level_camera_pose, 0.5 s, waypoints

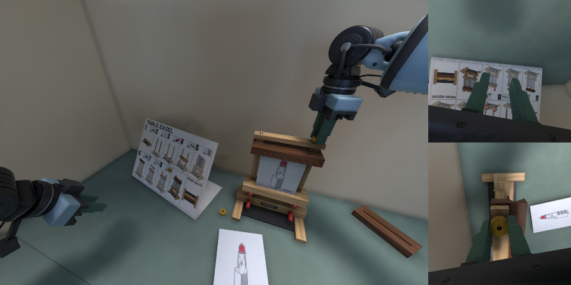R 285 202 363, 0 100 0, -14 0 -99, 23. L -326 361 272, 16 82 55, -84 -18 51, 30. Base. Camera 545, 0 52 86, 100 0 0
R571550341500600500486500401023 L419590318516582555416482551030 B500500500

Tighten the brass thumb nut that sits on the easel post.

R571551341500600500443500418000 L419590318517582555416483551030
